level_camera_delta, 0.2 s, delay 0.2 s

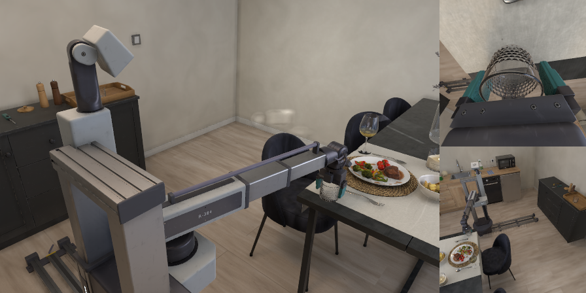R 467 791 1182, 0 100 0, 72 0 -69, 91. Base. Camera 786, 0 44 90, 100 0 0

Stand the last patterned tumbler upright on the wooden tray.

R500500500500500500481
